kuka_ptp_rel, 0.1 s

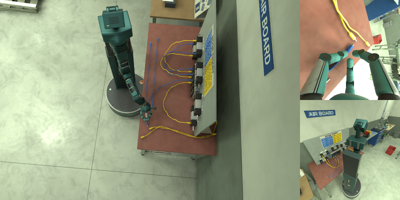R joints -12 -2 83 32 -49 49, 517 96 36, 77 -10 -63, 20 -90 39, 15, tips 0 -16 152, 14 8 153, -14 8 152. Torso joints 811. Base. Camera 973 -48 2122, -29 10 -95, 25 97 3

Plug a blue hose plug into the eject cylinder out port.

PTP_REL {A1 0.01, A2 0.61, A3 -1.42, A4 0.39, A5 0.68, A6 -0.59}
GRIP(14.8)
